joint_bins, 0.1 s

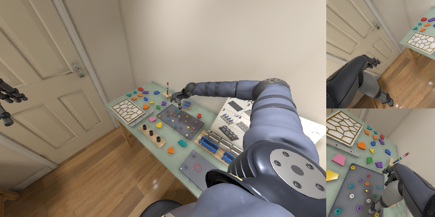R joints 90 70 -112 92 66 -36 37, 581 -423 133, 0 0 -100, 100 0 0, 72, tips 15 -12 123, 15 105 124, 6 44 79, -10 39 71, -22 38 64. L joints 77 36 -35 106 55 -115 42, 549 216 439, 0 0 -100, -100 0 0, 96, tips 15 12 123, 21 -106 124, 4 -106 125, -13 -107 122, -28 -104 102. Torso joints 746. Base. Head -31 44. Camera 121 -42 662, 62 -37 -69, -51 -86 0

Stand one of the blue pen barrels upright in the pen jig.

127 129 128 128 124 129 133 184 128 131 128 128 125 128 128 128 128 128 129 126 128 128 128 128 128 128 128 128 128 128 255 128 128 128 128 128 128 128 128 128 128 128 128 128 128 128 128 128 128 128 128 128
